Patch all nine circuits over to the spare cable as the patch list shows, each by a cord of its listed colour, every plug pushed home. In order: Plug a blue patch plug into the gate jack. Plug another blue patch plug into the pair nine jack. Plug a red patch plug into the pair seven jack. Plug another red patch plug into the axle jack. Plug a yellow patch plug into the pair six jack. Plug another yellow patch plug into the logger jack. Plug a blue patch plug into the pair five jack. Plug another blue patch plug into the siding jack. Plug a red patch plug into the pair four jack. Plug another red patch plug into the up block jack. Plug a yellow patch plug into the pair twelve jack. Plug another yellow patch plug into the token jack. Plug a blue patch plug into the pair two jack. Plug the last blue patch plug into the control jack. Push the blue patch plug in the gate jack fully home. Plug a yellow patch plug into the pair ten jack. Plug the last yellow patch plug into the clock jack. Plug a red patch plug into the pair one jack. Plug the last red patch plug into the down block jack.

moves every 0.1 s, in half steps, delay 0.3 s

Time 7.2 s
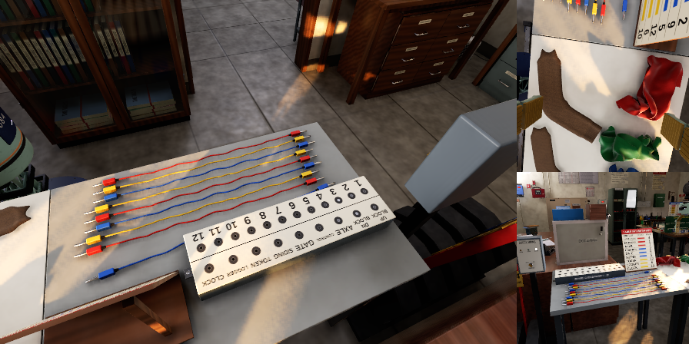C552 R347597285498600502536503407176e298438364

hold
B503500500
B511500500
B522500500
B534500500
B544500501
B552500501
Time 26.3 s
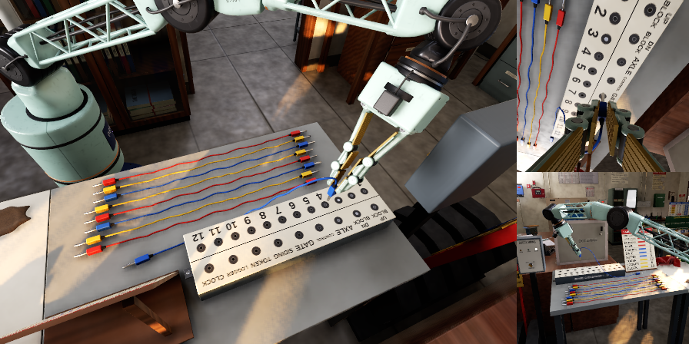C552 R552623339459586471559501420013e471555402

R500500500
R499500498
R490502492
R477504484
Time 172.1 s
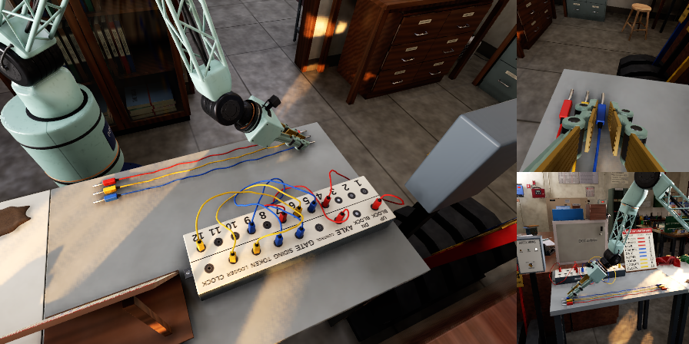C552 R544667414570565530537503407019e438507408

R500500500500500500481
R500500500500500500500
R500500500
hold
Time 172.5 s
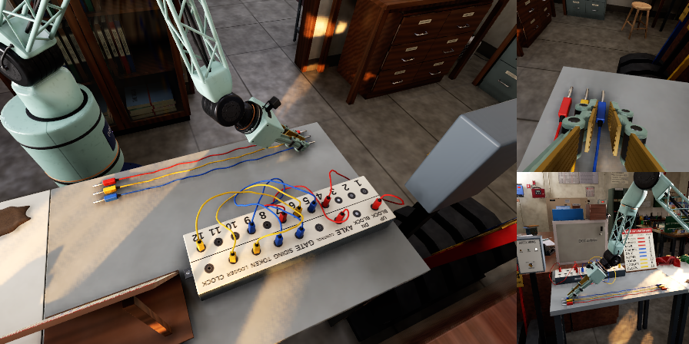C552 R544668414570565530537502407019e438507408

hold
hold
R500484500
R500468500
R502448499498498504500
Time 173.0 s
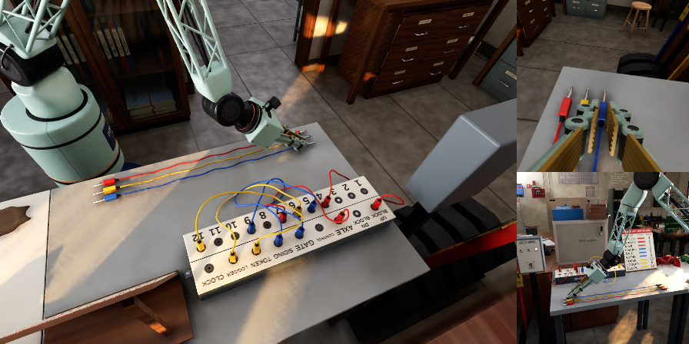C552 R544668414570565530537502407013e438507408

R508440497495496506500
R508442497489492512500
R508454494484490516500
R510462490482490517500
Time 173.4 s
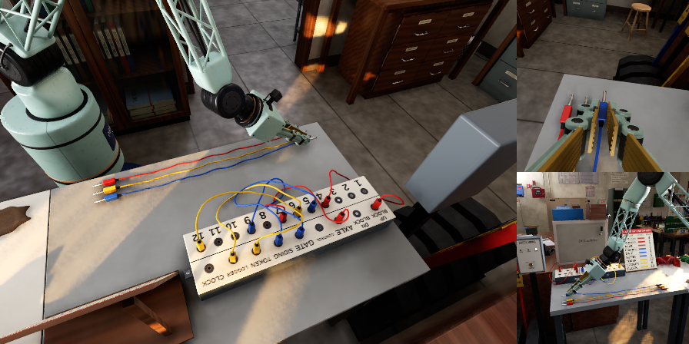C552 R545658414569567530538501408013e432500411

R511468488483492514500
R511474488485492513500
R513478487485494513500
R513480487485494513500
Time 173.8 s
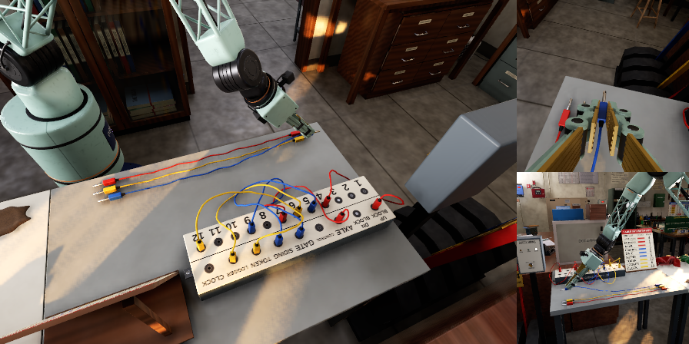C552 R547650412558577526545496411013e426494416

R511478488486492512500
R512478489486492512500
R513480487485492513500
R514480485483492514500
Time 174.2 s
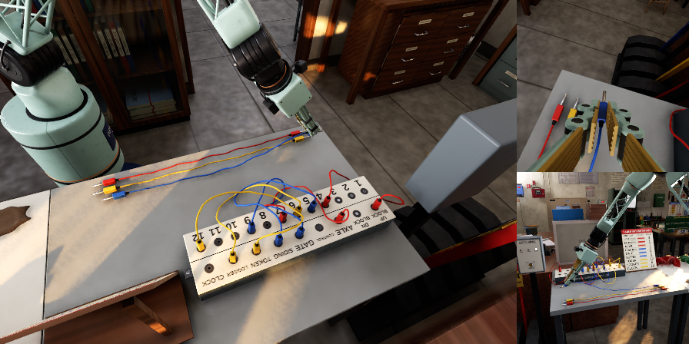C552 R549645410550584521551491414013e425492419

R516480481482492517500
R517476479481490518500
R521474474478488520500
R525474473474486523500
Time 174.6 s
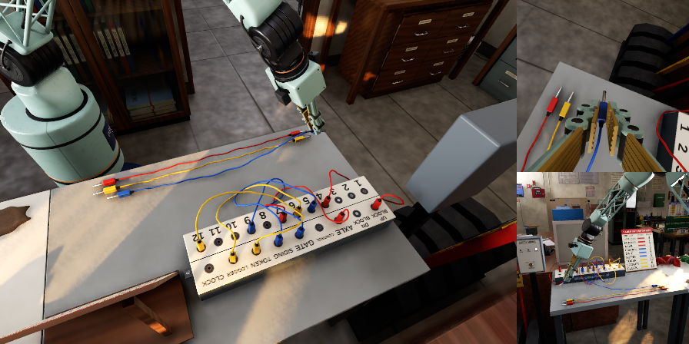C552 R552641407540591515557488419013e427493422

R528476471473486524500
R527476472471486525500
R525474476471484525500
R525476476470484523500
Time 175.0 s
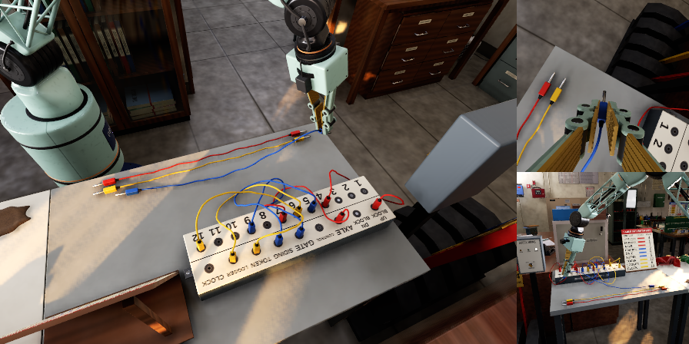C552 R557635401524597503567486428013e433497424

R525478476470486523500
R526480475471486525500
R526484475471484525500
R526486475471484525500
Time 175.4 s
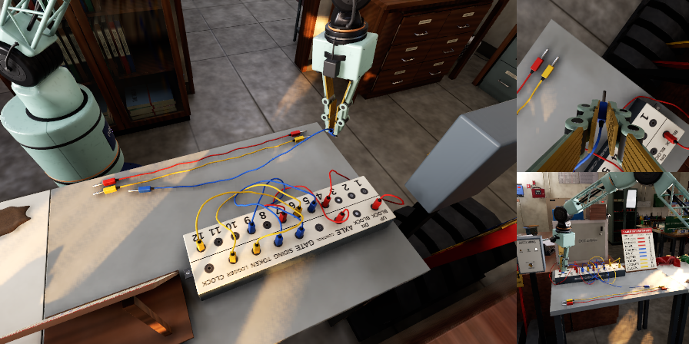C552 R563630396508599486577485439013e443506428

R525486473471484525500
R527488472469484526500
R527492472469484526500
R527496472469484526500
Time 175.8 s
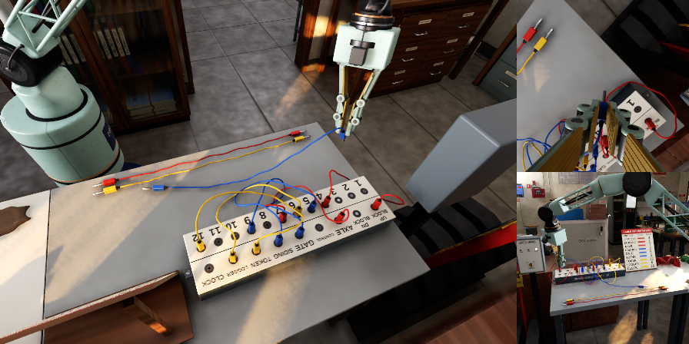C552 R568626390494595468586489450013e455519432

R527500472471484525500
R527504472473486524500
R527506472478488520500
R526510470481490515500
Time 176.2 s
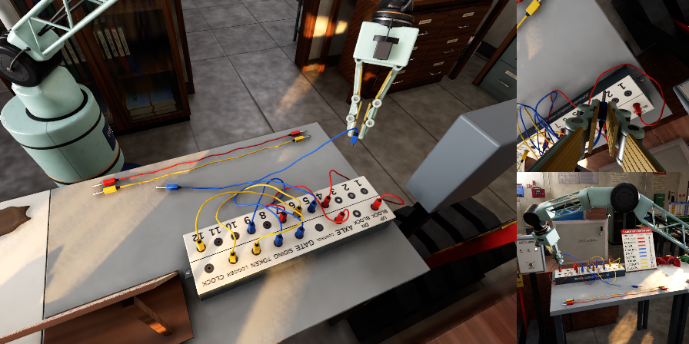C552 R574624384483585450592496462013e468536436

R522512473
R516512481493496505500
R508508490
R502504499
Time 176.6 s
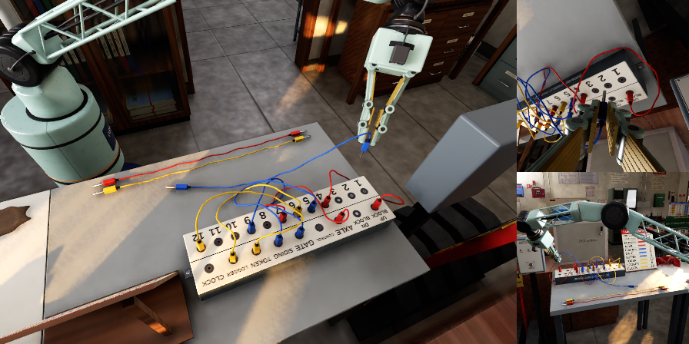C552 R579625378478577440594501467013e476552437

hold
hold
hold
R495502486
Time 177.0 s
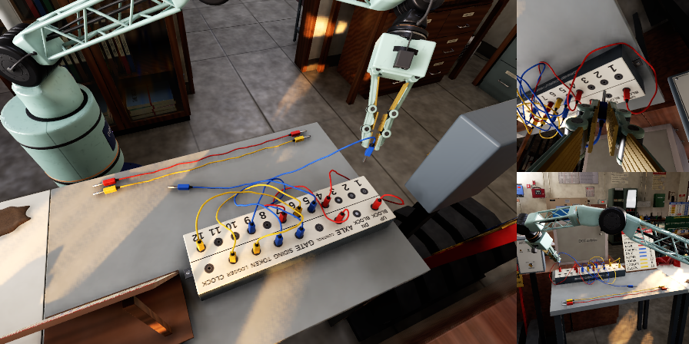C552 R580626377478576438595502468013e478554437

R490504471
R484510455502500499500
R482516449
R484534448
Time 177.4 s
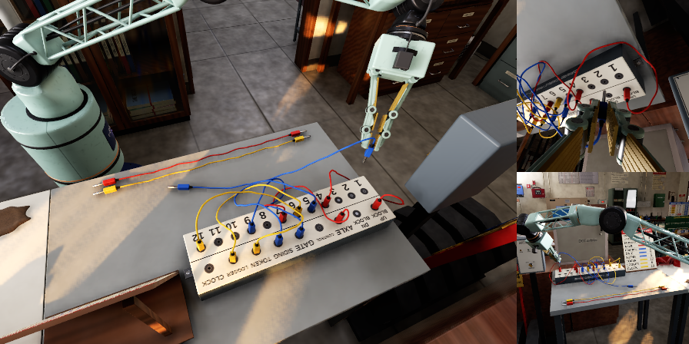C552 R579626374478576438595502468013e477553436

R488554457
R493564476
R497558492
R498544501
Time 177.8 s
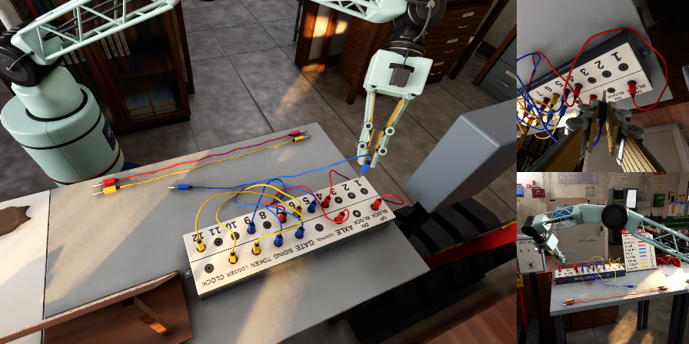C552 R576633363478576439595502468013e475551430

R499532503
R500524500
R500522500
R500524500
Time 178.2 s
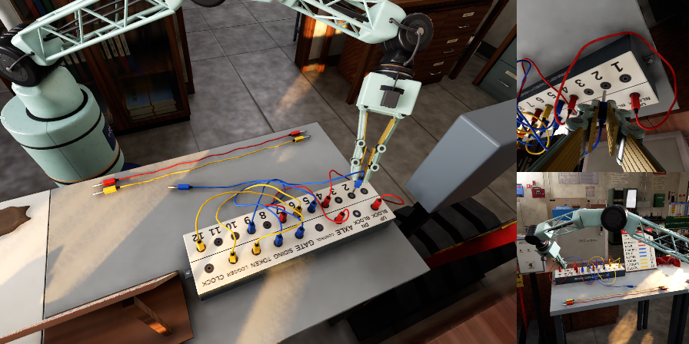C552 R575644363478576438595502468013e476553430

R500526500
R499534503
R498534501
R498536501503500501500
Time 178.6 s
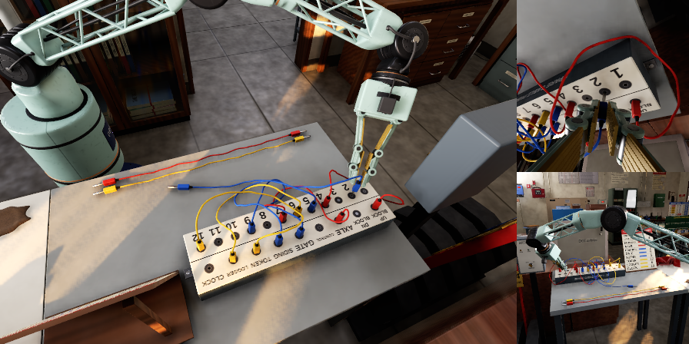C552 R575648362478576438595501468013e477554429

R500538500
R500532500
hold
R500512500
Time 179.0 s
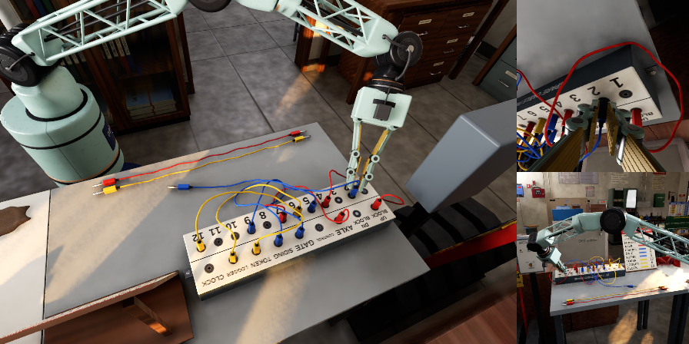C552 R575653362478575438595501468013e478556429

R500502500
hold
R500500500
hold
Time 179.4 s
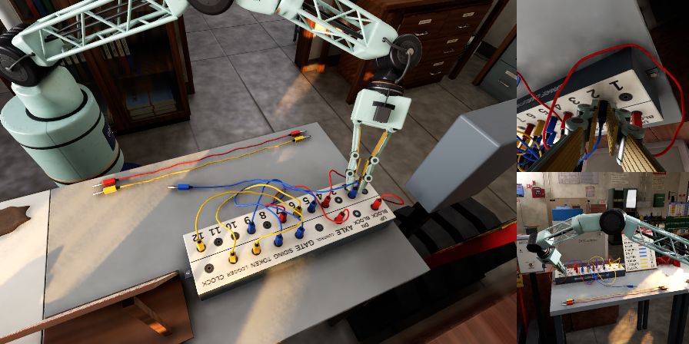C552 R575653362478575438595502468013e478556429

hold
R501500502502500499514
R501500502502500499506
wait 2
R501494504
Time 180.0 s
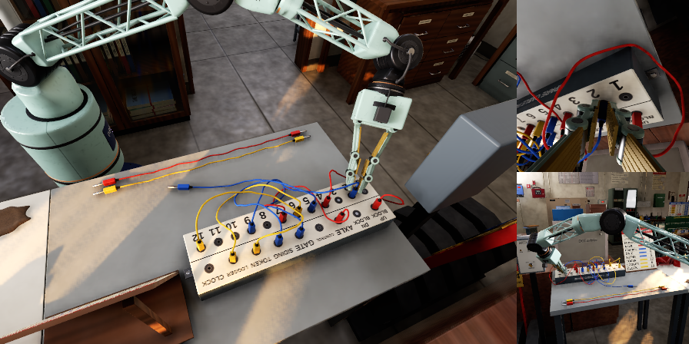C552 R575653362478576439595501468013e477556429

R501486512
R503472525
R503458537
R491448547499504503500
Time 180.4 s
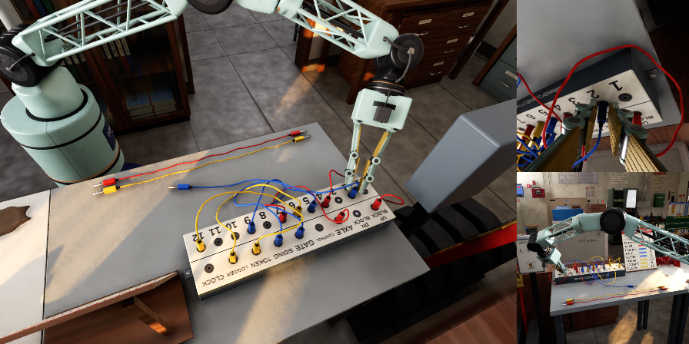C552 R576653363478576439595501468019e477555429

R470438555498508504500
R444440553496518505500
R420450543496528508500
R409472526495536511500
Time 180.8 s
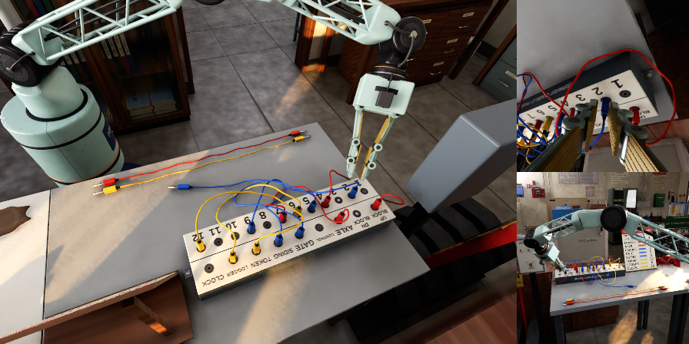C552 R575644371477576439594502467019e475549435

R401482515495542513500
R400492503495544513500
R400502496493542515500
R398506490494542516500
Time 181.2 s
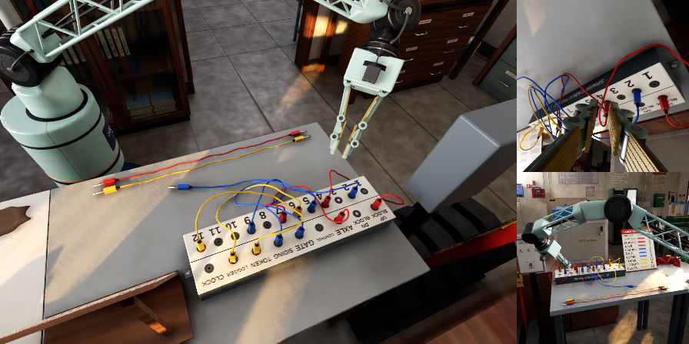C552 R558635379464573442587503450019e471541437

R398510485496544515500
R396512479495544513500
R394516483495542513500
R395520485495542513500
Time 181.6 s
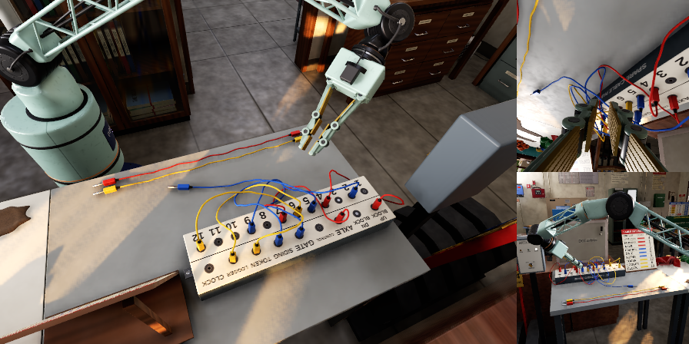C552 R537635377444567451569505428019e469539432

R395526485495542513500
R397534484495542513500
R397540484495542513500
R399546484496542512500
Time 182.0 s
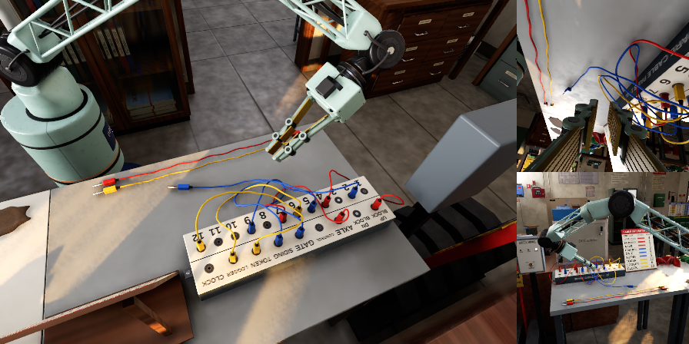C552 R515638373428561466546505411019e467537423

R400550489495542511500
R404554491495538511500
R413556494496532508500
R426554495498522504500
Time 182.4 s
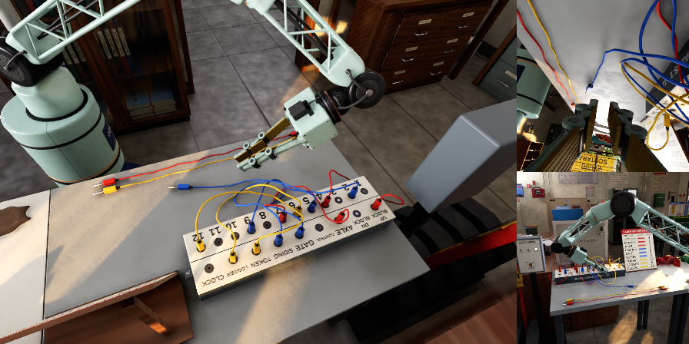C552 R494647370417554485519503402019e465538411

R440546500501512502500
R455536502
R470526501
R483514500
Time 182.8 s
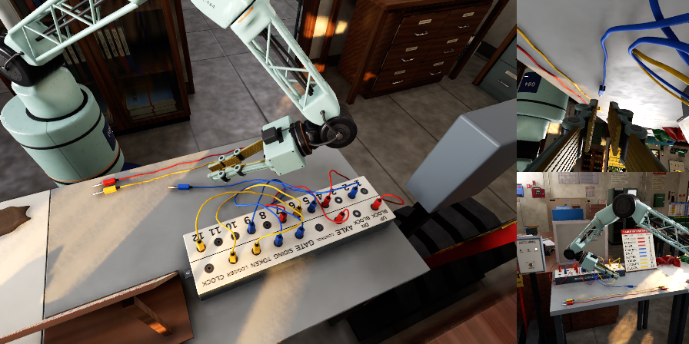C552 R476658369413549500500500400019e463540402

hold
R500502500
hold
hold
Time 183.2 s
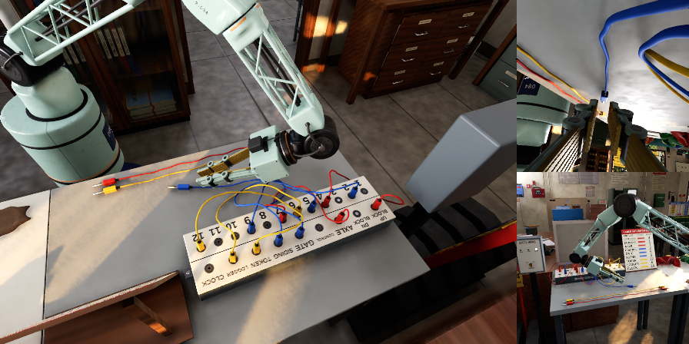C552 R470663369413549501499501400019e462539401

R490502500
R477506499500498500500
R463512499500496500500
R458518499499496498500
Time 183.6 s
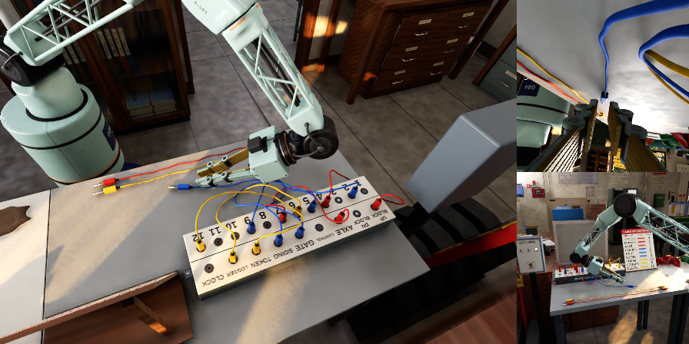C552 R471663369413549501499501400019e462539401

R458522499499496498500
R468524500500496500500
R478524500
R487518499
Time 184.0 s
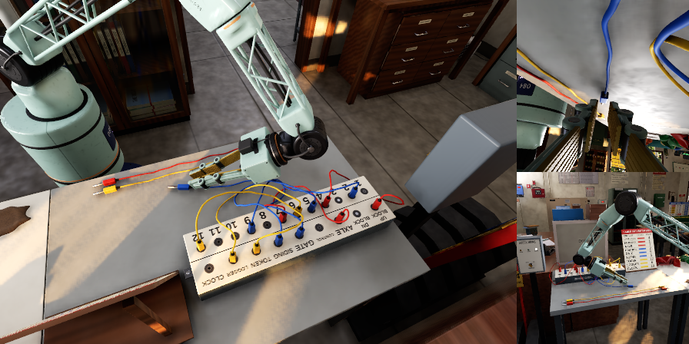C552 R463666369413549499502500400019e460536401

R494510499
hold
hold
R500500500499500498481
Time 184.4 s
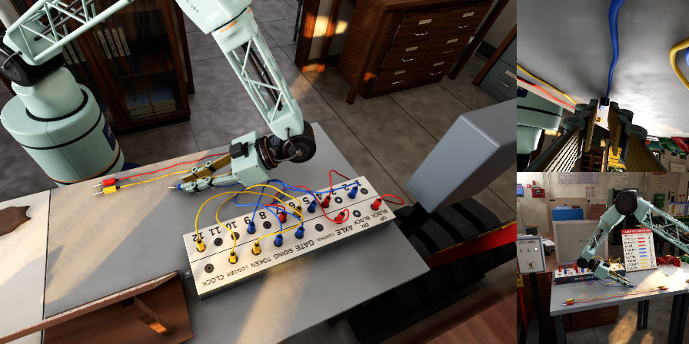C552 R458670369413549498503501400019e460537401

hold
R500500500500500500500
hold
hold
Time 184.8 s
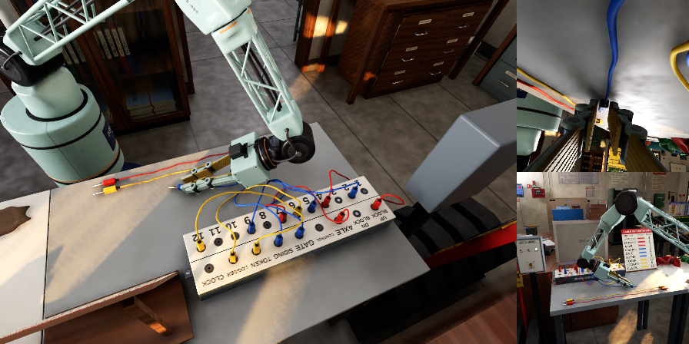C552 R459671369413549497503500400014e460536401

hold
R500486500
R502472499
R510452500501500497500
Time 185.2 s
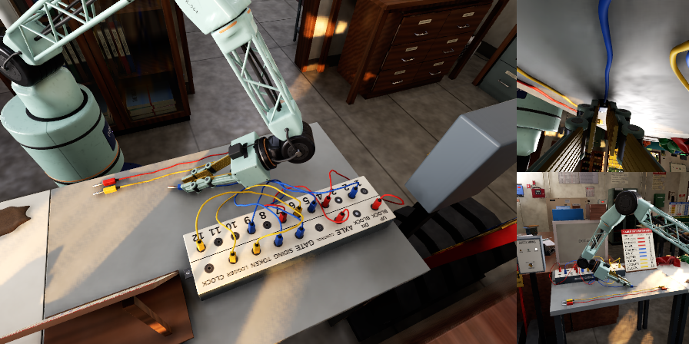C552 R459671369413549497503500400013e460536401

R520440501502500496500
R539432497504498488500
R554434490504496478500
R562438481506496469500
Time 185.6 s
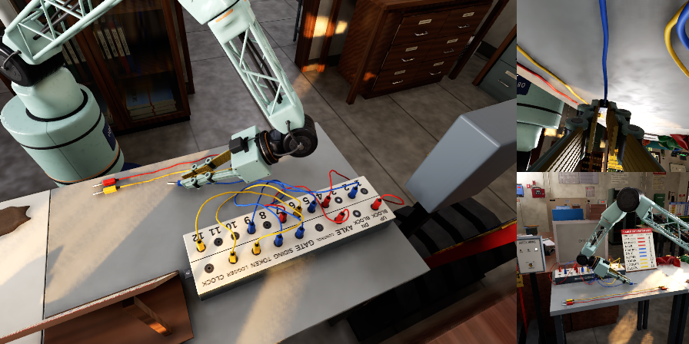C552 R461662369414551498503501400014e456530402

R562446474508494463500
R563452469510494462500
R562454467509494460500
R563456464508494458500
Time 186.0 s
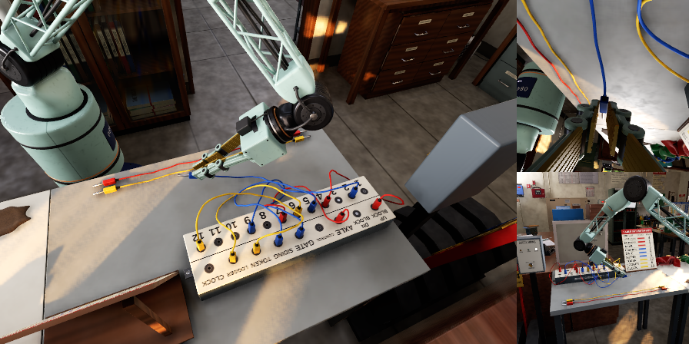C552 R473648365426567497507504400013e447517404

R559458462508494458500
R559462459508494458500
R561464458508494458500
R560464457508494458500
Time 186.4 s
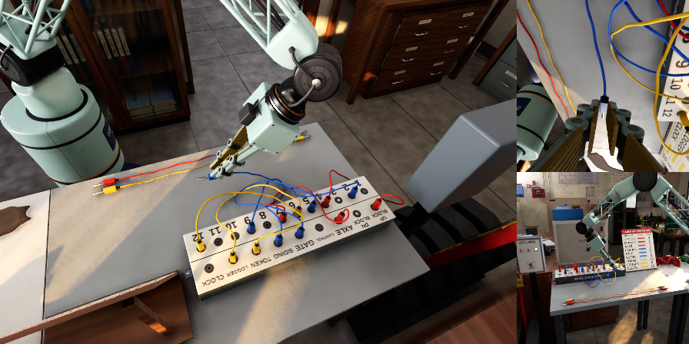C552 R486639358447584500513508401013e436506403

R558466458508494458500
R558470458508494456500
R559474459508494456500
R559476459508494456500
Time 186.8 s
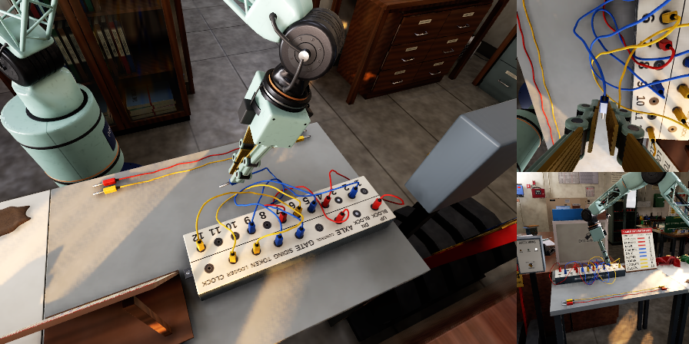C552 R499631350471596503520510402013e426499399

R561480458508494456500
R562482460508494456500
R564486463508494456500
R568488465508494456500
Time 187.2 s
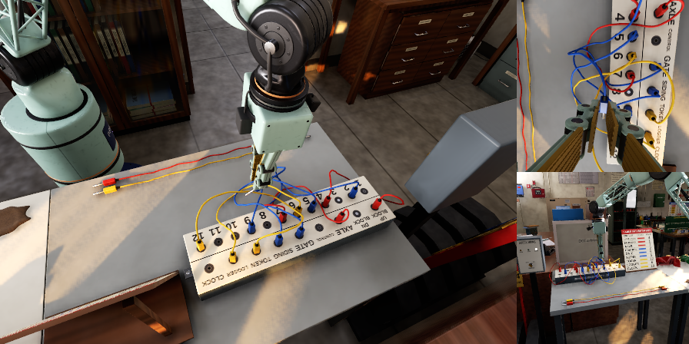C552 R511625341498600509527509404013e417495394

R569490467509496457500
R569496467508496458500
R570500471507496461500
R567504478506498469500
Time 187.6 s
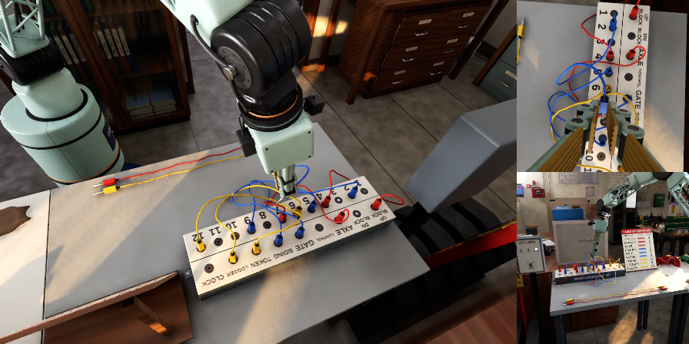C552 R525622334525595516534507406013e413496388

R564508483504498481500
R549508490502500489500
R533508495
R516504499
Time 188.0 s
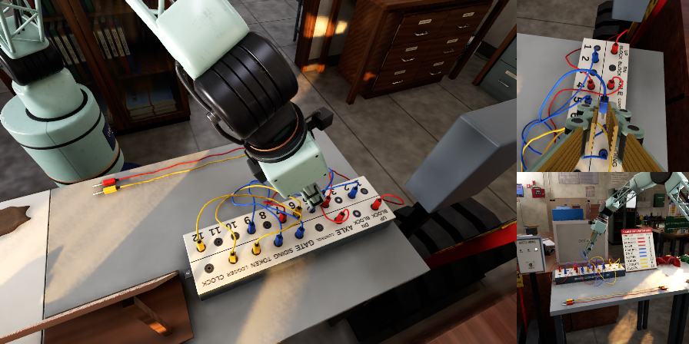C552 R539622329542588521538504407013e416501381

hold
R500500500499500498500
hold
R498502501
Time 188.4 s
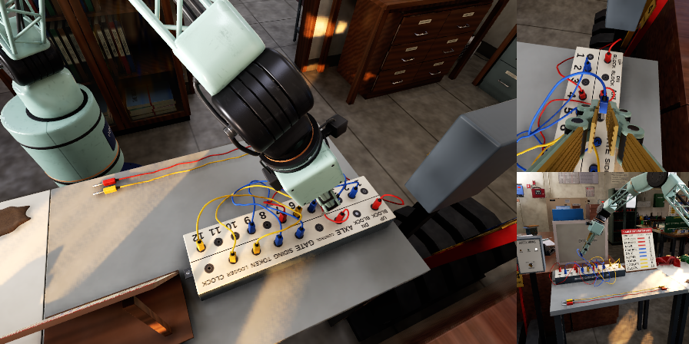C552 R543623329544587521538503407013e418503380

R499510503504500495500
R497518502508500487500
R493526497513500477500
R489530495517500471500
